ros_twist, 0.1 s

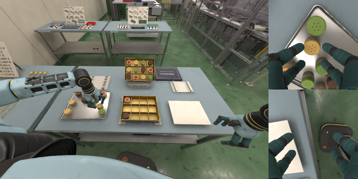R 346 -362 973, 0 0 -100, -100 -8 0, 70, tips 19 -43 131, 19 43 131, -19 43 131, -19 -43 131. L 364 334 923, 0 0 -100, -81 59 0, 31, tips 19 23 131, 19 -24 131, -19 -23 131, -19 24 131. Base. Head 15 50. Camera 127 20 1429, 62 17 -77, 26 -97 0

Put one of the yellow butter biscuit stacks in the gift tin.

right_twist: {linear: {x: 0.000, y: 0.000, z: 0.000}, angular: {x: 0.00, y: 0.00, z: 0.00}}
right_gripper: {position: 0.069}
right_thumb: {thumb_x: 0.000, thumb_y: 0.000, thumb_z: 0.000}
right_index: {index_x: 0.000, index_y: 0.000, index_z: 0.000}
right_middle: {middle_x: 0.000, middle_y: 0.000, middle_z: 0.000}
right_ring: {ring_x: 0.000, ring_y: 0.000, ring_z: 0.000}
left_twist: {linear: {x: 0.001, y: -0.008, z: -0.080}, angular: {x: 0.00, y: 0.00, z: 0.00}}
left_gripper: {position: 0.032}
left_thumb: {thumb_x: 0.000, thumb_y: 0.000, thumb_z: 0.000}
left_index: {index_x: 0.000, index_y: 0.000, index_z: 0.000}
left_middle: {middle_x: 0.000, middle_y: 0.000, middle_z: 0.000}
left_ring: {ring_x: 0.000, ring_y: 0.000, ring_z: 0.000}
cmd_vel: {linear: {x: 0.000, y: 0.000}, angular: {z: 0.00}}
head: {pan: 0.00, tilt: 0.00}
